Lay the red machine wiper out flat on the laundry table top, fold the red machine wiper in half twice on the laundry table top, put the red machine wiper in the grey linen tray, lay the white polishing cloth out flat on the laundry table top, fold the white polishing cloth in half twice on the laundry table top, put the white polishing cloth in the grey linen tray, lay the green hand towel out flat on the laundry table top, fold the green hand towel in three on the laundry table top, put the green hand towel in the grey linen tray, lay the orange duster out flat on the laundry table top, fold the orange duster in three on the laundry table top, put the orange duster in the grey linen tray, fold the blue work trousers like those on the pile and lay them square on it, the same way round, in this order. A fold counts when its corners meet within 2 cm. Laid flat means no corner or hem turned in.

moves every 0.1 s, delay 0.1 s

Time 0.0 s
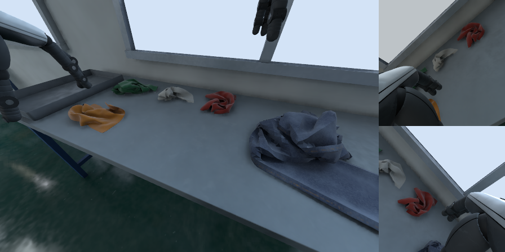C540 R533502320500600500524500597096t515488623i521606624m504606625e577499268 L441524300500600500476500403096t515512623i521394624m504394625e379522279 E514540

hold
R500497499 L500497499
R499490498e498491497 L500491498e500491497
R499481497501500500500e496484494 L499482498501500500500e499483495
R499474496e493479493 L499475497e501479495
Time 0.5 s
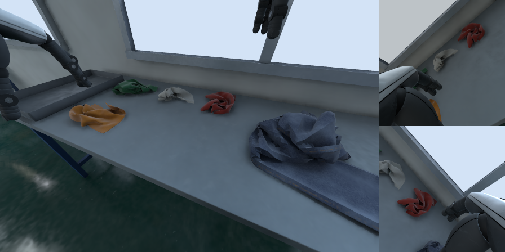C540 R534501321500600501524500597096t515488623i521606624m504606625e577499268 L442523301500600500476500403096t515512623i521394624m504394625e380522280 E514540

R500476499e491482495 L500476499e503480499
R500478501e491483496 L501478501e503480499
R500479500e493483496 L500479500e501481497
R500479499e494482495 L499479499e501481496
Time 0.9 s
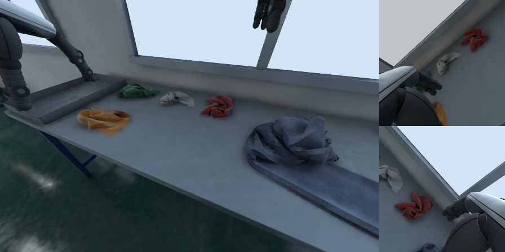C540 R535500325500600501524499597096t515488623i521606624m504606625e574500271 L443522306500600501476501403096t515512623i521394624m504394625e382522283 E514540

R500481501e494483496 L500481500e501482497
R500481502e493483496 L501480502e501481497
R500480502e492483496 L500479502e502481497
R501484502500500500500e493486497 L500483501e501484498
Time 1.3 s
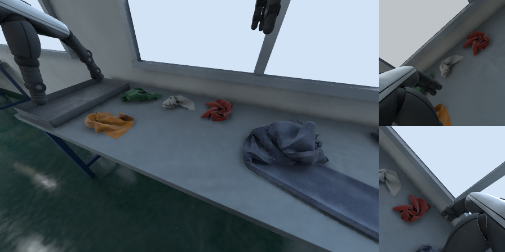C540 R536500330500600501524499597096t515488623i521606624m504606625e572501273 L444522310500600501476501403096t515512623i521394624m504394625e384523286 E514540

R501493503e497491500 L501492502499500500500e498489497
R501499503 L501498502
R500500501500500500500 L500500501
hold
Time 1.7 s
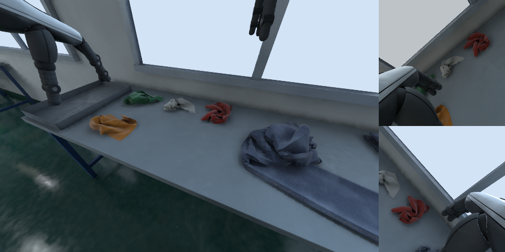C540 R537503334500600500524500597096t515488623i521606624m504606625e572504276 L445525313500600500476500403096t515512623i521394624m504394625e384524288 E514540

hold
R500499499
hold
B502506498
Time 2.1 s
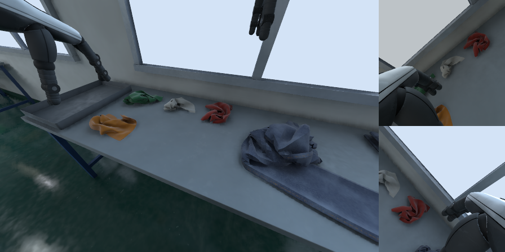C540 R537503333500600500524500597096t515488623i521606624m504606625e572504276 L445525313500600500476500403096t515512623i521394624m504394625e384524288 E514540

B507517494
B512530490
B516540487
B519548484
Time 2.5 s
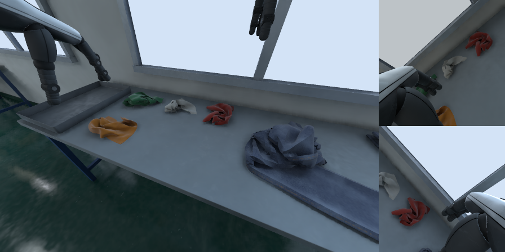C540 R537503333500600500524500597096t515488623i521606624m504606625e572504276 L445525313500600500476500403096t515512623i521394624m504394625e384524288 E514540

B521554482
B523557481
B523558481
B523556481
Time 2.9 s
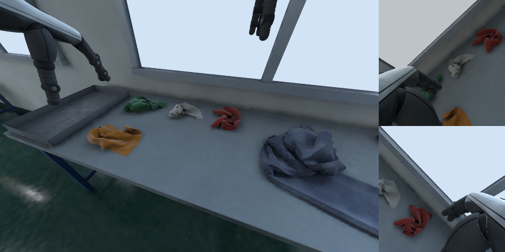C540 R537503333500600500524500597096t515488623i521606624m504606625e572504275 L445525313500600500476500403096t515512623i521394624m504394625e384524288 E514540

B521551482
B518544485
B514535488
B510525492
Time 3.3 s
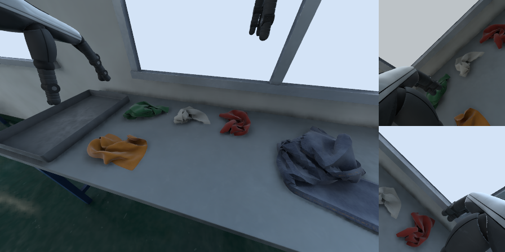C540 R537503333500600500524500597096t515488623i521606624m504606625e573504275 L445525313500600499476500403096t515512623i521394624m504394625e385524287 E514540

B505513496
hold
hold
hold
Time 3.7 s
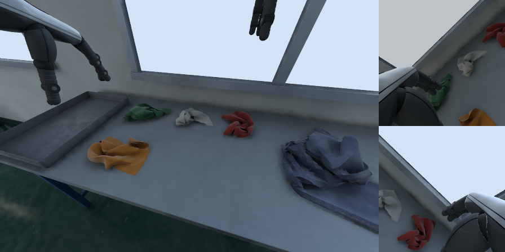C540 R537503333500600500524500597096t515488623i521606624m504606625e572504275 L445525313500600500476500403096t515512623i521394624m504394625e384524288 E514540

hold
hold
hold
hold
E492500
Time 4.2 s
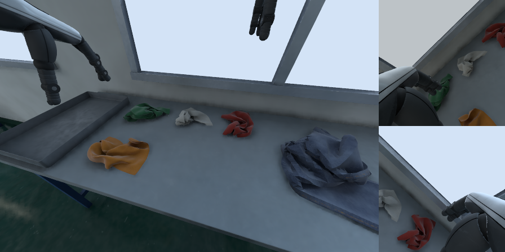C540 R537503333500600500524500597096t515488623i521606624m504606625e572504275 L445525313500600500476500403096t515512623i521394624m504394625e384524288 E514540

E472500
E451500
E443500
E457500
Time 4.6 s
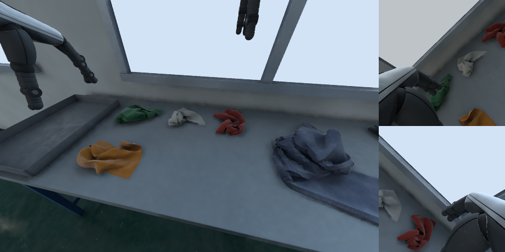C540 R523503337500600500511500599096t515488623i521606624m504606625e565504284 L434525305500600500489500401096t515512623i521394624m504394625e378524272 E507540

hold
hold
hold
hold
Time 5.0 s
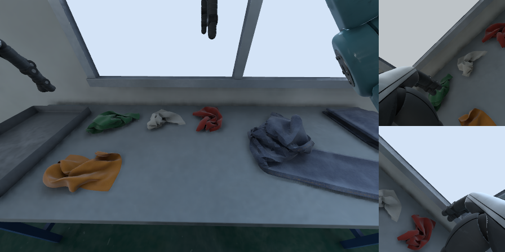C540 R510503339500600500500500600096t515488623i521606624m504606625e559504291 L426525297500600500500500400096t515512623i521394624m504394625e373524258 E500540

hold
hold
R503517504500496500500t500502501i500498501m500498500e514510505
R505535509500492500500t500504501i500497501e529518508
R507544513500491500500t500501500i500498500m500498500e533521508
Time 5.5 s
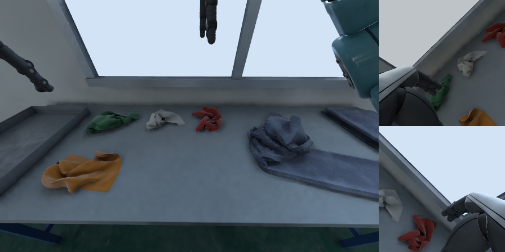C540 R511507340500600500496500600096t515489623i521605625m504605625e561505292 L426524297500600500500500400096t515512623i521394624m504394625e374524258 E500540

R505542512500491500500t500505501i500497501e528521506
R503542512499491500500t500512503i500493502m500496501
R503542514499491501500t500505500i500495500m500495500
R504541515500491501500
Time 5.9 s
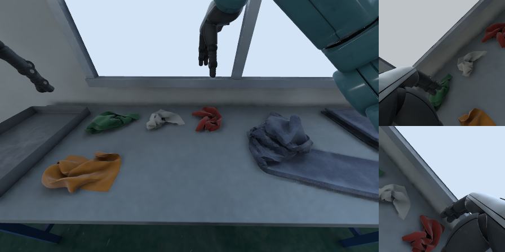C540 R513528346500600500481500598085t515499626i521597627m504601626e574518296 L426525297500600500500500400096t515512623i521394624m504394625e373524258 E500540

R505541513500491500500t500499499i500499499m500496500
R504541512500490500500t500501500i500498500m500495500
R504542513500490500500t500505501i500497501m500498500
R505542513500491500500t500501500i500498500m500499500
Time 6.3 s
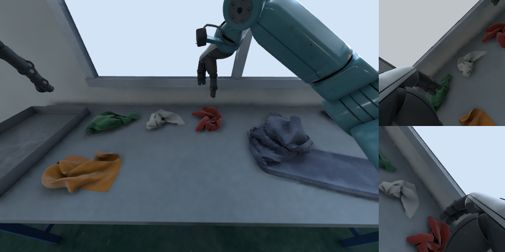C540 R515546352500600500468500595081t515499625i521595626m504596625e580531298 L426525297500600500500500400096t515512623i521394624m504394625e373524258 E500540

R505542512500491500500t500502500i500497500m500495500e512524499
R505542512500491500500t500502499m500495500e511523498
R505542513500491501500i500497500m500495500e509524498
R505542513500491501500t500503500i500497500m500495500
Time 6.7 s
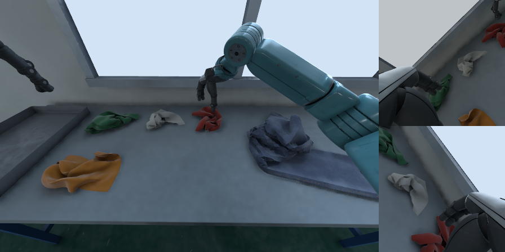C540 R516561356500600500457500590075t515502625i521592626m504592625e583538297 L426525297500600500500500400096t515512623i521394624m504394625e373524258 E500540

R503542512500491500500t500505500i500497500m500495500
R503541512500491500500t500505500i500497500m500496500
R503538511500491500500i500497500
R502525508i500497500
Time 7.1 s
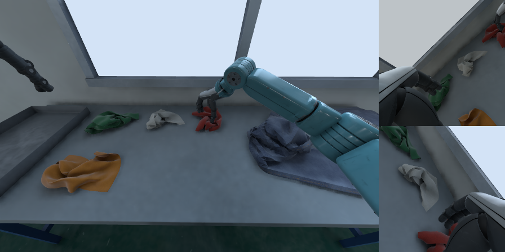C540 R518580362500600500444500583065t515507624i521588626m504586626e585550296 L426524297500600500500500400096t515512623i521394624m504394625e373524258 E500540

Rt500504500i500499500m500498500
R500500500501500500500t500509500i500497500m500496500
Rt500501500i500501500m500499500
Rt500497500i500499500m500501500
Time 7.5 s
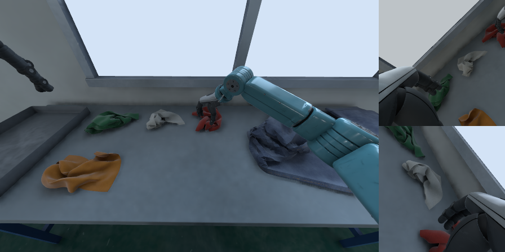C540 R518583363500600500443500582057t515513624i521585626m504584626e584551296 L426524297500600500500500400096t515512623i521394624m504394625e373524258 E500540

R498505503501497499500t500498500i500501500m500500499
R495513509502491498500t500499500i500497500m500499500
R493519514503488496500t500502500i500497500m500497500
R493520516505487496500
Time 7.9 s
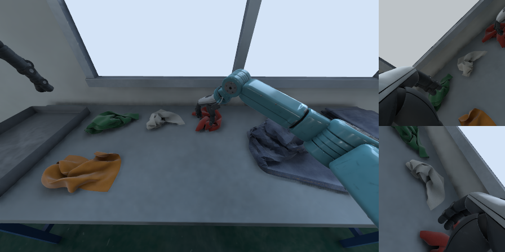C540 R517587366503600503434500575059t515510624i521584626m504583625e581553297 L426524297500600500500500400096t515512623i521394624m504394625e373524258 E500540

R493519516505486496500t500504500i500496500m500497500
R493520516505486496500t500502500i500500499m500499500
R492521516505487496500t500509499i500495499m500497499
R492521515505487496500t500503500i500496500m500497500
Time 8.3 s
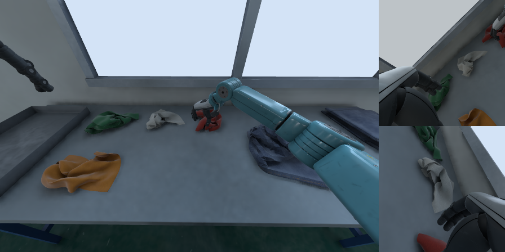C540 R514596373507599511421499561051t515514624i521581625m504580625e573555298 L426524297500600500500500400096t515512623i521394624m504394625e373524258 E500540

R494519512504489497500t500507500i500494500m500497500
R497518508t500499500i500499500
R499517504
R499517503
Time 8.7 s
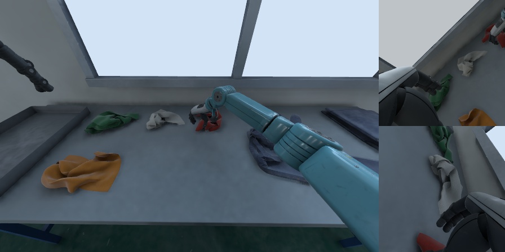C540 R512604377509599515415500553045t515517624i521577625m504578625e567558299 L426524297500600500500500400096t515512623i521394624m504394625e373524258 E500540

R499516503
R499515503
R499513502
R500510502
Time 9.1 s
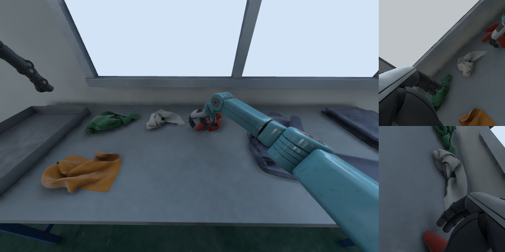C540 R512610378509599515415500553046t515516624i521578625m504578625e564560298 L426524297500600500500500400096t515512623i521394624m504394625e373524258 E500540

R500507501
R499506500
R499505500
hold
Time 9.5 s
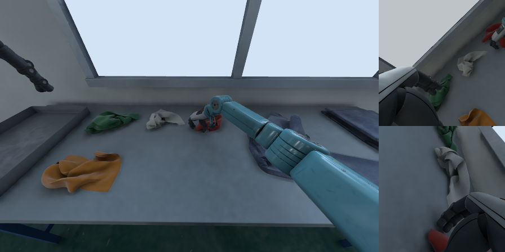C540 R511612379508598515415499553046t515516624i521577625m504578625e563561298 L426524297500600500500500400096t515512623i521394624m504394625e373524258 E500540

hold
R501503499t500502500i501499500m500498500
R501502500t500507500i501494500m500493500
Rt500511500i500489500m500489500
Rt500509499i500494500m500498500
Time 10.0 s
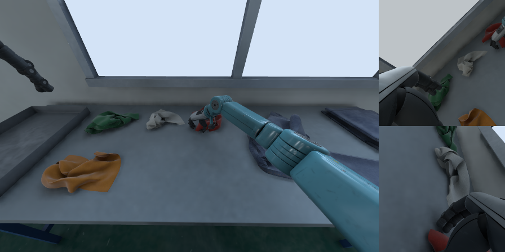C540 R511612379508598515415499553043t515518624i521576625m504575625e563561298 L426525297500600500500500400096t515512623i521394624m504394625e373524258 E500540

Rt501519495i499488497m500495498
Rt502527491i499483495m500491497
Rt502522493
Ri500491498m500493499
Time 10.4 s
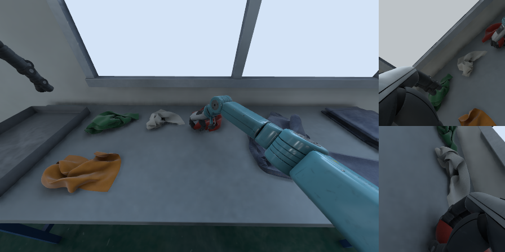C540 R512612379509598515415499553009t516539620i520561622m504566623e563561298 L426524297500600500500500400096t515512623i521394624m504394625e373524258 E500540

Rt500502500i500496500
Rt500496503i501499501m500500501
Rt500497502m500499501
Rt500500501i500497500m500498501
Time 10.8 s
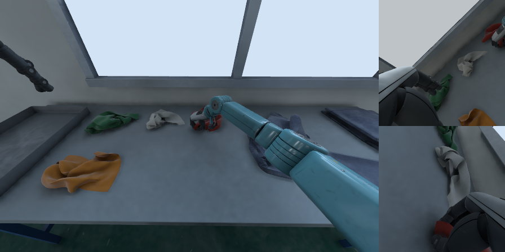C540 R512612379509598515415499553001t516542621i521556623m504559624e563561298 L426524297500600500500500400096t515512623i521394624m504394625e373524258 E500540

Rt500503500i500496500m500497500
Rt500505498i500495499m500497499
Rt501509497i500493498m500496499
Rt501512496i499491497m500495499
Rt501514494i499490496m500495498
Rt502517493i499487495m500494498
Rt502519491i500486494m500493497
hold
Rt502519491i499485494
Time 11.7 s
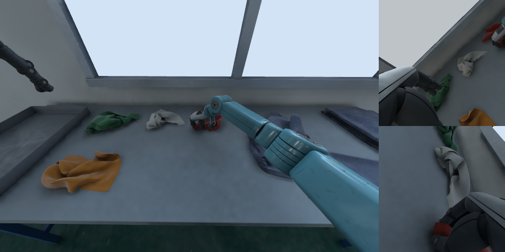C540 R512612379509598515415499553000t517543621i521555624m504555623e563561298 L426524297500600500500500400096t515512623i521394624m504394625e373524258 E500540

Ri498486494
hold
Rt502519491i500485494m501493498
R500500500
R500494499t502520491
R500486499m500493497
R500480499t502521490i498485493e506488502
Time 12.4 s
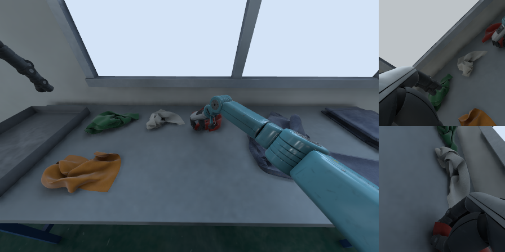C540 R512610378509599515415500553000t517543622i521554624m505554624e564560298 L426524297500600500500500400096t515512623i521394624m504394625e373524258 E500540

R500479499t501515494i499489495m500495497
R500480498t500507498i500493498m500497499
R501479497m500498499
R502471494501500503500
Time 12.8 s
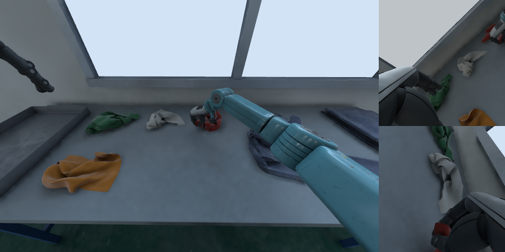C540 R512603378509598515415500553000t516543622i521555625m504554624e565557299 L426525297500600500500500400096t515512623i521394624m504394625e373524258 E500540

R502463491501501507500
R503459491502501509500
R503459491502501509500
R502460492502501510500
